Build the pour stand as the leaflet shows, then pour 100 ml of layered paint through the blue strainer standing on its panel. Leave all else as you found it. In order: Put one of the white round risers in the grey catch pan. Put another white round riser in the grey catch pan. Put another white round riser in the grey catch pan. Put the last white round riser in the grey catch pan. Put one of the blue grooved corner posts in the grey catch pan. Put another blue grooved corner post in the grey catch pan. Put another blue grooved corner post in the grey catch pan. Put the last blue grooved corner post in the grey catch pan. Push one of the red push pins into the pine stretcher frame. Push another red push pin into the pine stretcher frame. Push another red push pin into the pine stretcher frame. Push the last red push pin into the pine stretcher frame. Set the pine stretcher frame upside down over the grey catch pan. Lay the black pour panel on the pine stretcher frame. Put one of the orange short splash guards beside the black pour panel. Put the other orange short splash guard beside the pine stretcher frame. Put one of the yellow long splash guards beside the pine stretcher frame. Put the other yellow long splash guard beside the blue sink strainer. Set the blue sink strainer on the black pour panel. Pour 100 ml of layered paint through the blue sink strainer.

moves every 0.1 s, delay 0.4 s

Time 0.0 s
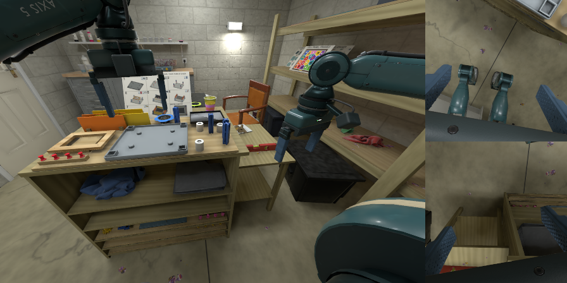C533 R558564330500600501408500460110e617516284 L455535334499600500592500539110e421510274 E477533

hold
R500498500 L500498500
R500493500e500493500 L500493500e500493500
R500487500e500486500 L500487500e499486500
R500482500e500481500 L500481500e499481500
R500477500e500478500 L500477500e501478500
R500472500e499475499 L500473500e503476500
R500475500e499477499 L500475500e502477500
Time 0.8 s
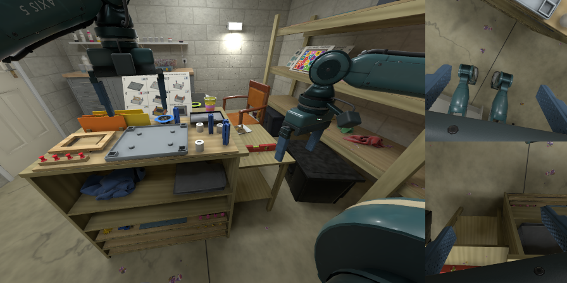C533 R558563330500600501408500460110e617517283 L455535334500600500592500539110e421511274 E477533

R500480500e500480500 L500479500e500479500
R500481500e500480500 L500480500e499480500
R500480500e500480500 L500480500e499480500
R500478500e500479500 L500479500e500479500
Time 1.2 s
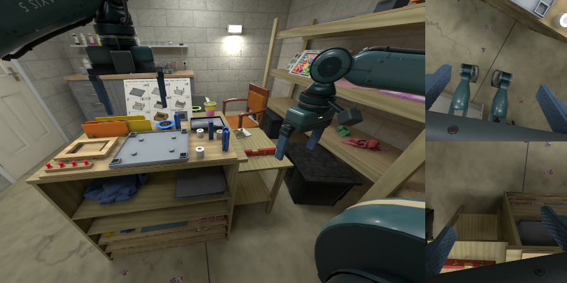C533 R558562330500600501408500461110e617516283 L455534334499600500592501539110e422511274 E477533

R500479500e500479500 L500479500e500479500
R500479500e500479500 L500479500e500479500
R500480500e500480500 L500480500e500479500
R500480500e500480500 L500480500e500480500
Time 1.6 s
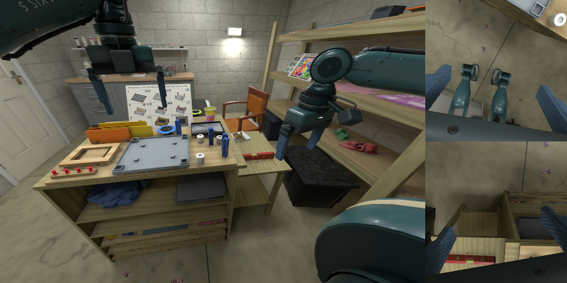C533 R558562330500600501408500460110e617516283 L455534334499600500592500539110e422510274 E477533

R500481500e500480500 L500480500e500480500
R500483500e500481500 L500483500e498481500
R500488500e501485501 L500488500e496484500
R500494500 L500495500
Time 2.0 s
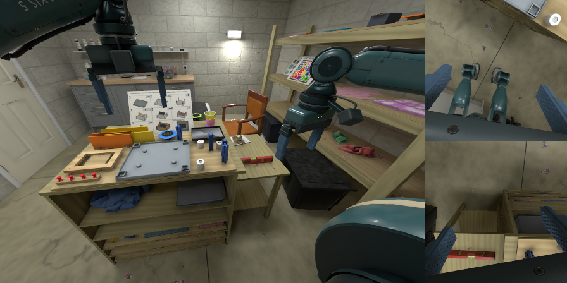C533 R558562330500600501408500460110e617516283 L455534334499600500592501539110e422510274 E477533

hold
R500500500
hold
hold
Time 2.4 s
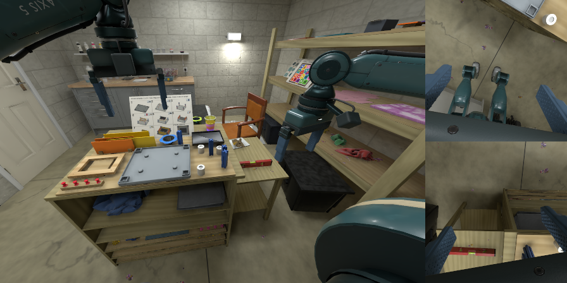C533 R558564330500600501408500460110e617517283 L455535334500600500592500539110e421510274 E477533

L500499500
R500500501
R499500502501500501500
R496501505503500502500
R494503508505500503500e501502500
R493504511506500505500e502503499
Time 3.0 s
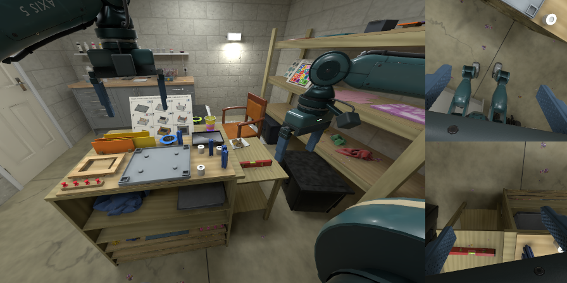C533 R558564330500600501408500460110e617516283 L455535334500600500592500539110e421510274 E477533

R491503513507500506500e503505499
R489503516509499507500e503506499
R486503519512499508500e503507499
R484501522514498509500e504509499
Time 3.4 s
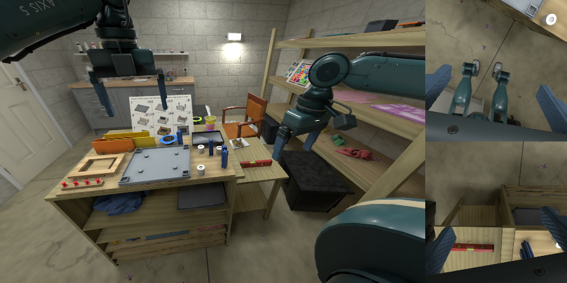C533 R557564332497600505408499460110e618517284 L455535334499600500592500539110e421510274 E477533

R482499524515498511500e504512500
R481495527517497512500e504513500
R480490530520496512500e504513500
R479485533523494512500e504513500
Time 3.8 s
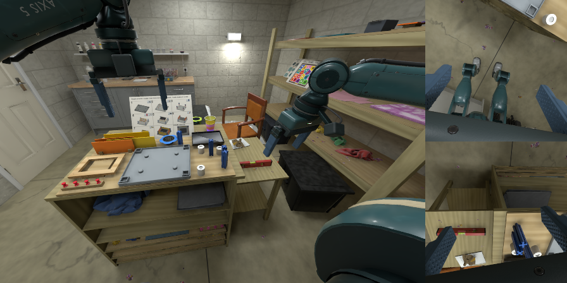C533 R552566339487597518409495459110e619519283 L455535334499600500592500539110e421510274 E477533

R479478536526493512500e503515502
R480469538530492511500e503518503
R483461537534491509500
R486455534536490506500
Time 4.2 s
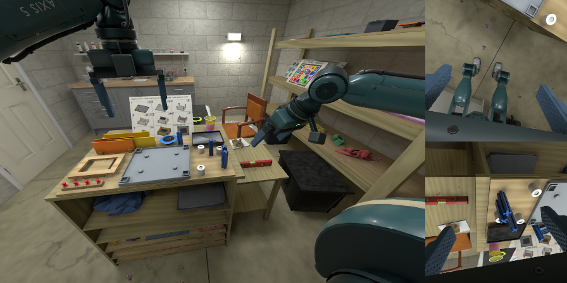C533 R544564351470586541412491453110e620524283 L455535334499600500592500539110e421510274 E477533

R488451528537489503500
R489450522539490501500e500518506
R489451515540490498500e498520509
R488453508540490495500e497519510
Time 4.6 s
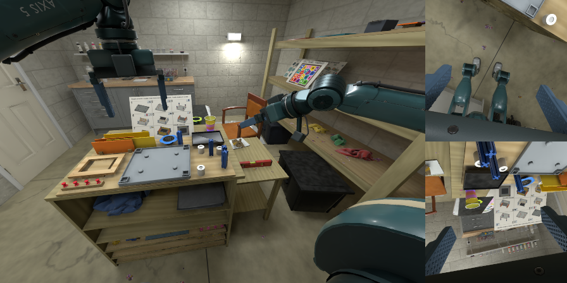C533 R536551367451555568420501441110e622532284 L455535334500600500592500539110e421510274 E477533

R487457501540490493500e496517510
R484462493540490491500e494518513
R480468486540490489500e493516513 Le500500500
R476476481540490487500
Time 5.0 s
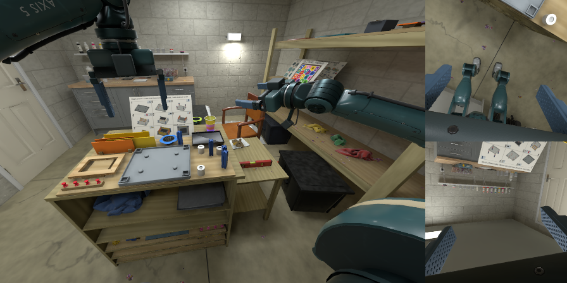C533 R530530376438511578430537439110e621540287 L455535334499600500592500539110e421510274 E477533

R473485476539489485500
R471496473538489483500
R470504472537489482500
R470513473536488481500
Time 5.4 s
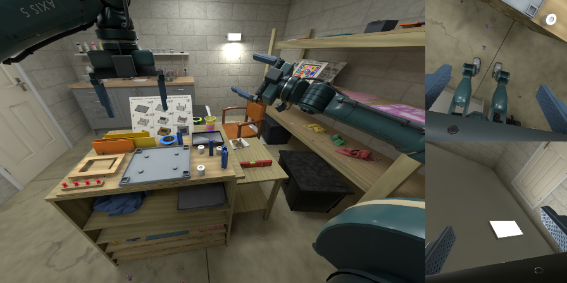C533 R523514373426477563446576464110e619547292 L455536334499600500592500539110e421510274 E477533

R471522474535488479500
R474529477533489478500
R477535481531489478500
R481539486530490477500
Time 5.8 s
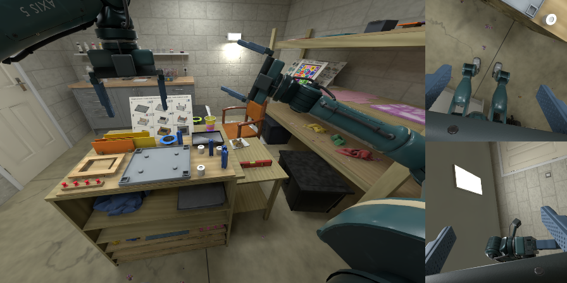C533 R511511362410469532471595509110e615551299 L455535334499600500592500539110e421510274 E477533

R485541491528490477500
R489541496526491477500
R493540501524492476500
R498538505522493477500
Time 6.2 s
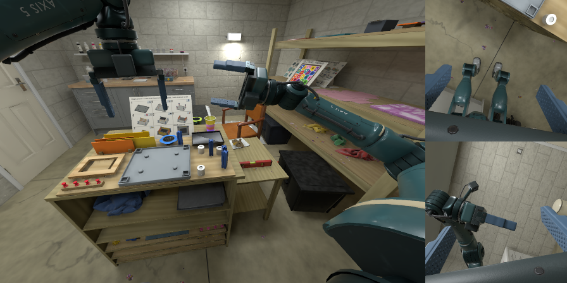C533 R499523352400492504496584554110e609553306 L455535334499600500592501539110e421510274 E477533

R502535508521493478500
R504531511519494479500
R506527513517495480500
R508523514515497482500
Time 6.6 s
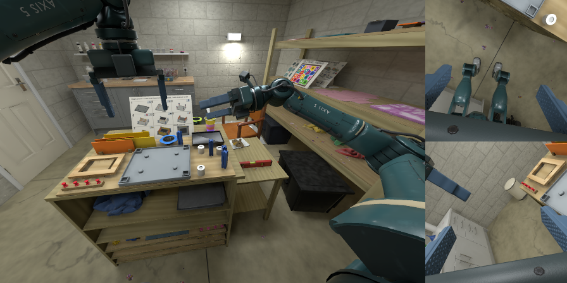C533 R494541350404528495511554583110e603552312 L455535334499600500592501539110e421510274 E477533

R509518513513497483500
R509514513511498485500
R508512512509499487500
R508509510507499489500
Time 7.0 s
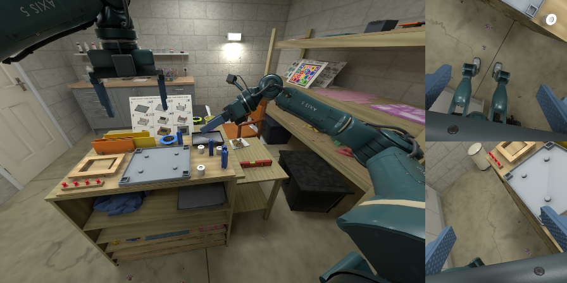C533 R495555354418558499515523596110e598551316 L455535334499600500592501539110e421510274 E477533

R507506508506499492500
R505504506505499494500
R503503504503499496500
R501501502501500498500
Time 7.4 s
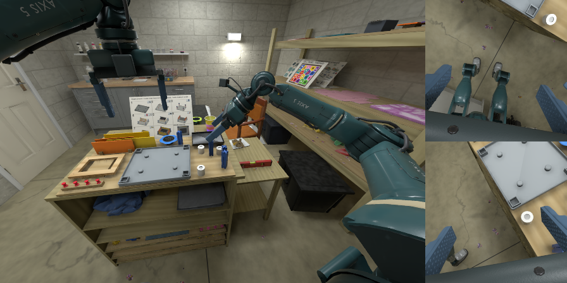C533 R499562360434574508515502599110e595548319 L455535334499600500592500539110e421510274 E477533

hold
hold
hold
B502502499
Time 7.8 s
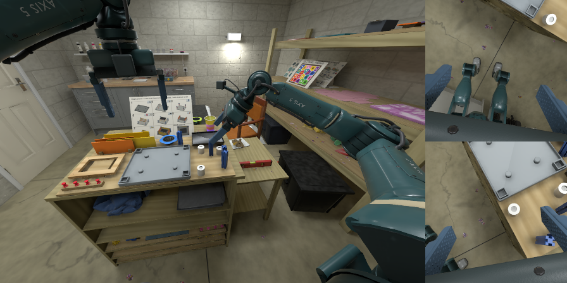C533 R502564363441580513513494599110e594547320 L455535334499600500592500539110e421510274 E477533

B506506497
B510510495
B514514494
B518517492
B522520490
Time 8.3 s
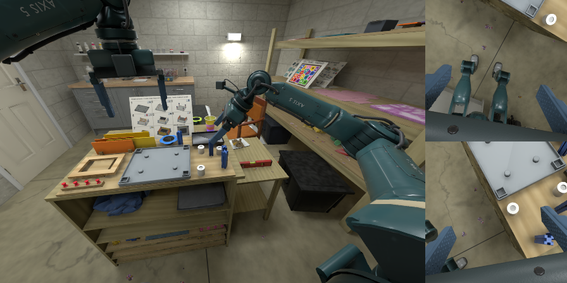C533 R502564363442580513513494599110e593547320 L455535334499600500592501539110e421510274 E477533

B525524489
B528527488
B530529487
B533531485
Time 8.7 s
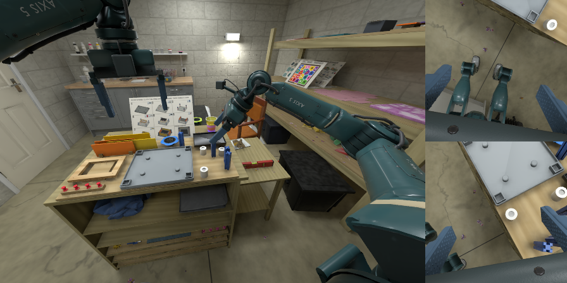C533 R502564363442580513513494599110e593547320 L455535334499600500592501539110e421510274 E477533

B535533484
B537535483
B538536483
B539537483
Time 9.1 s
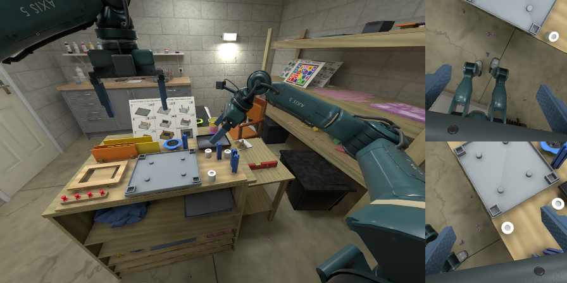C533 R502564363442580513513494599110e593547320 L455535334499600500592500539110e421510274 E477533

B539537483
B540537482
B540537482
B539536483
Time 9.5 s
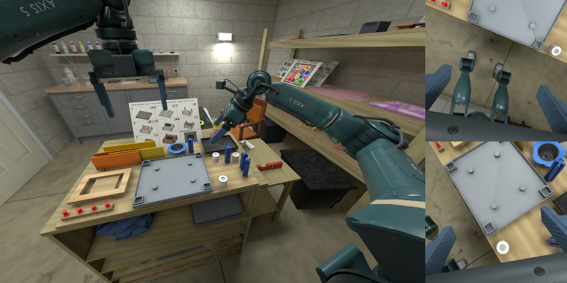C533 R502564363442580513513494599110e593547320 L455535334499600500592501539110e421510274 E477533

B537535484
B535533484
B533531485
B531530486
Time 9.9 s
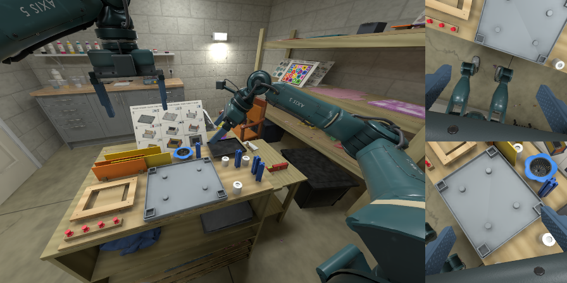C533 R502564363442580513513494599110e593547320 L455535334499600500592500539110e421510274 E477533

B529527487
B526524488
B522521490
B518518492
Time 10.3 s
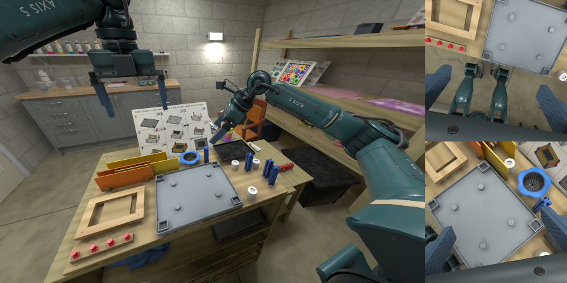C533 R502564363442580513513494599110e593547320 L455535334500600500592500539110e421510274 E477533

B515514494
B511511495
B507507496
hold
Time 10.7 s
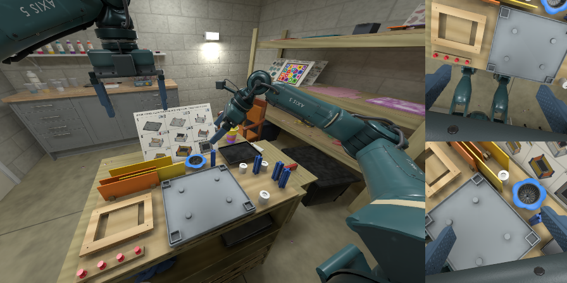C533 R502564363442580513513494599110e593547319 L455535334500600500592500539110e421510274 E477533

hold
hold
hold
hold
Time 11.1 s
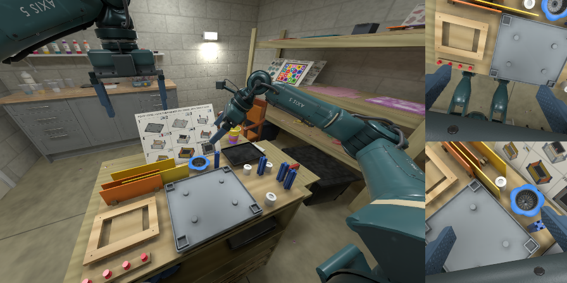C533 R502564363442580513513494599110e594547319 L455536334500600500592500539110e421510274 E477533

R505507502498502497460
R512515505496503494460
R520526509493506490460
R527535511490508485460
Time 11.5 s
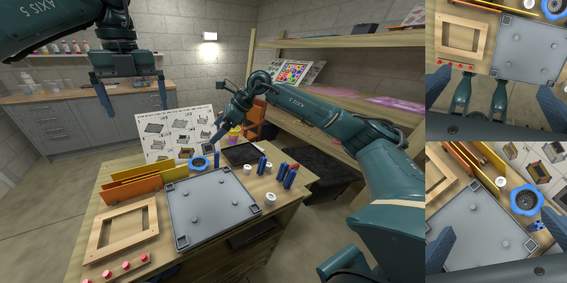C533 R502564363442580513513494599110e593547320 L455535334499600500592500539110e421510274 E477533

R532539513489510483467
R533540513490511482500
R534541513490511482500
R533540513491511482500
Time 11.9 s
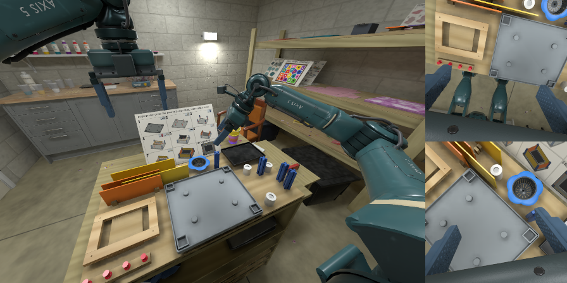C533 R507571365449586511518498598091e593548320 L455535334499600500592500539110e421510274 E477533

R533539514493511481500
R533538513493511481500
R532537513494511481500
R530534512495510482500
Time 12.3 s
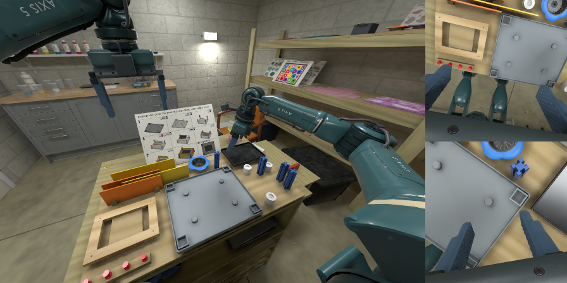C533 R521588371475597501534508594058e590550322 L455535334499600500592500539110e421510274 E477533

R523526509497508486500
R515517506499505491500
R507508503500502495500
R502502501
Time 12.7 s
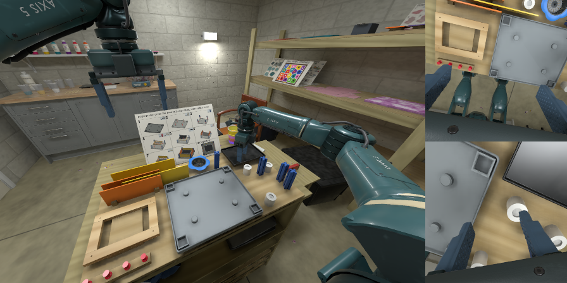C533 R536606377503600492552506585058e583553325 L455535334499600500592500539110e421510274 E477533

R500500500500500500500
hold
R500501500
R500506499
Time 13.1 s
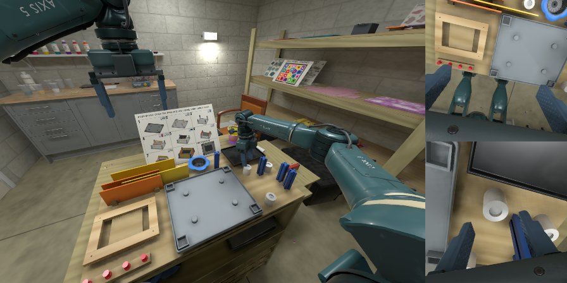C533 R543614379517598488559500581058e578555327 L455535334499600500592500539110e421510274 E477533

R501513498
R502520498
R502522499
R500519499
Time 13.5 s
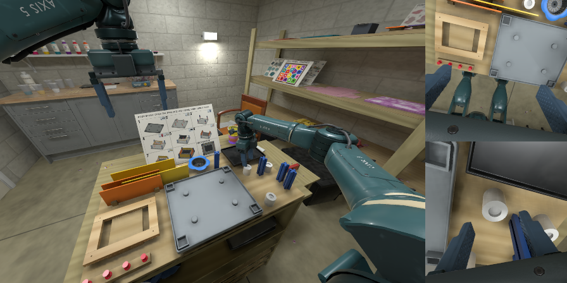C533 R543614379517598488559500581058e578555327 L455535334499600500592500539110e421510274 E477533

R500513500
R500506500
R500501500
R500500500500500500466
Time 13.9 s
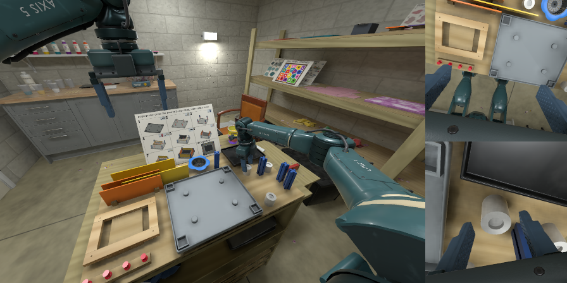C533 R544623379517598487559500581058e578558326 L455535334499600500592500539110e421510274 E477533

R500500500
hold
hold
hold
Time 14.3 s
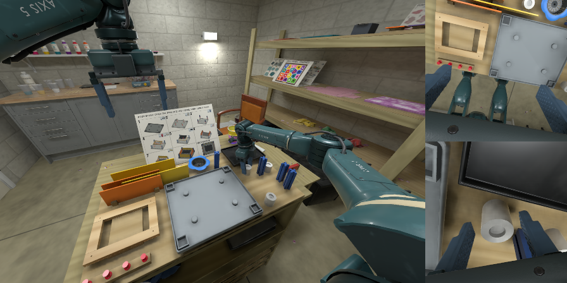C533 R544625379517598488559500581058e578559326 L455535334499600500592500539110e421510274 E477533

hold
hold
hold
hold
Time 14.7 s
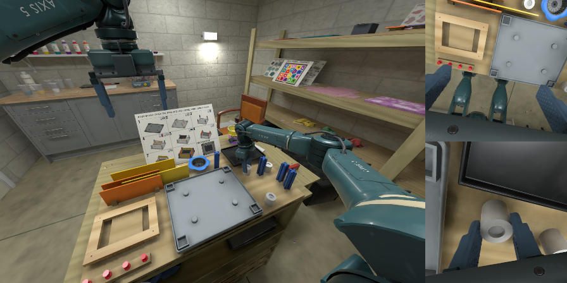C533 R544625379517598487559500581037e578559326 L455535334499600500592500539110e421510274 E477533

hold
R499494500
R497487498
R488481493
R477479487
R465485480
R457493475500500501500
R455499474e483500506
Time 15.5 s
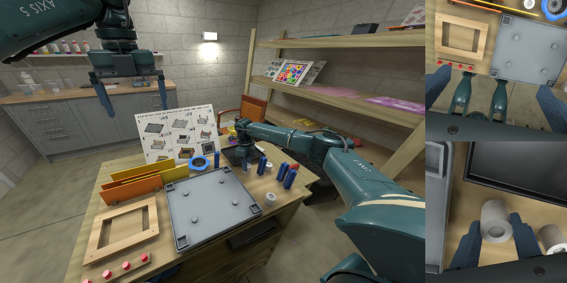C533 R542621378517598488559500580037e578558326 L455535334499600500592500539110e421510274 E477533

R457500475
R466499480
R477498487
R489499494
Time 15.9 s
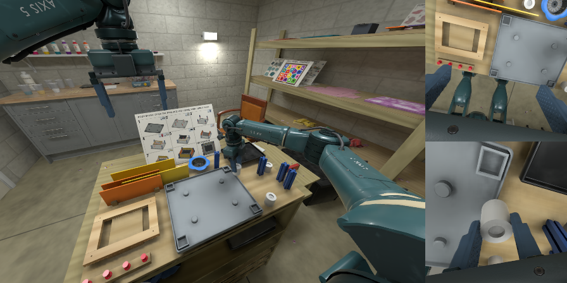C533 R526616369516598488559500581037e575557327 L455535334499600500592500539110e421510274 E477533

hold
hold
hold
hold
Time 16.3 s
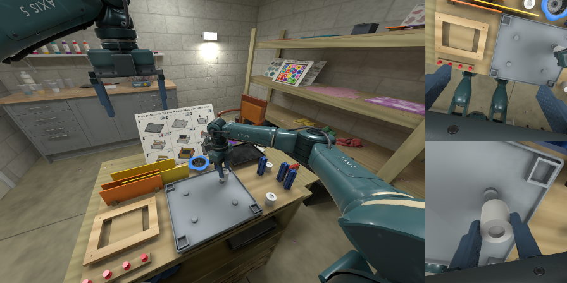C533 R513616361516598488559500580037e568557329 L455535334499600500592500539110e421510274 E477533

R498503502
R496506504500500499500
R495509505500500498500
R495511504
R497513502
R500512501
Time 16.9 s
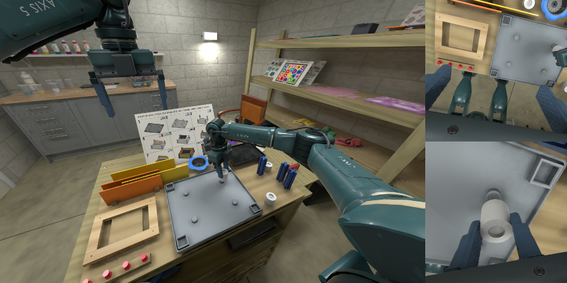C533 R513616361516598488559500580037e567557329 L455535334499600500592500539110e421510274 E477533

R501509500
R500506500
hold
hold
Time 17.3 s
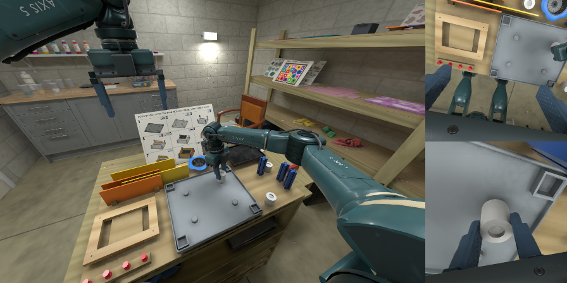C533 R511621363518598487559499580037e563559330 L455535334499600500592500539110e421510274 E477533

hold
R500502500500500500518
hold
hold
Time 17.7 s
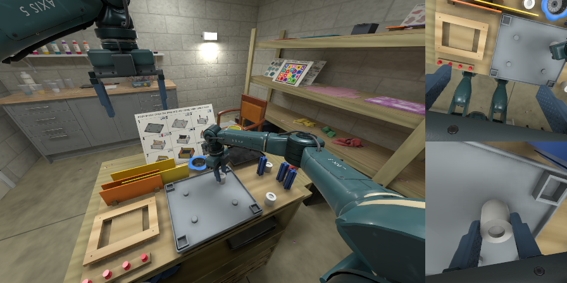C533 R511623363518598488559499580037e563560330 L455535334499600500592500539110e421510274 E477533

hold
R500499500
hold
R500495500
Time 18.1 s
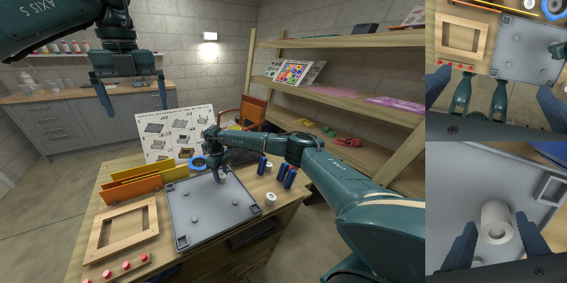C533 R511624363518598488559499580054e563560329 L455535334500600500592500539110e421510274 E477533

R500488500
R505483497501502500503
R514480492502506500500
R525484487503512501500
R536491481505517503500
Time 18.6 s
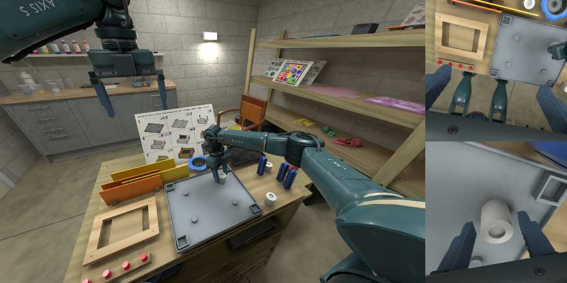C533 R511623363518598488559499580055e563560330 L455535334500600500592500539110e421510274 E477533

R542496477506520503500
R543498475505521503500
R544499475504521504500
R544499476504521504500
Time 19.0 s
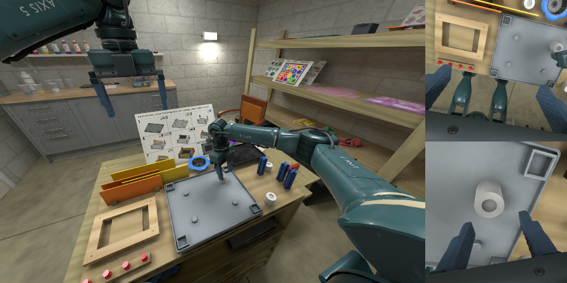C533 R517615360516598489567497574058e572557328 L455535334500600500592500539110e421510274 E477533

R544498476505521504500
R543498477504520504500
R536499480503517503500
R525499486502512502500
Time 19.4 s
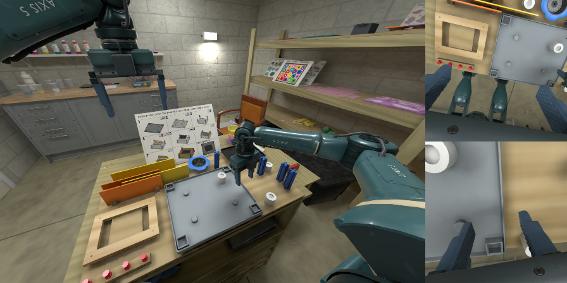C533 R536614349508599494587496550058e597555317 L455535334500600500592500539110e421510274 E477533

R515499492501507501500
R506500497500503501500
hold
R500500500
